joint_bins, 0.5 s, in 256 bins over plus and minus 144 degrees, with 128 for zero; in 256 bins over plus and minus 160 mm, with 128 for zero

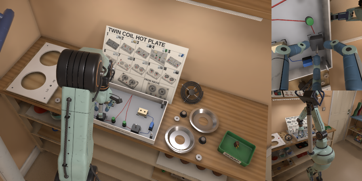R joints -14 16 119 1 49 -127, 336 97 68, -21 -1 -98, -76 64 16, 37, tips 0 -26 147, 23 13 146, -23 13 147. Torso joints 275. Base. Camera -177 -218 1030, 57 17 -80, 35 -94 5

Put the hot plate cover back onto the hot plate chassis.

128 128 128 128 128 128 21 128 138 128 119 123 128 137 122 128 128 128 128 128
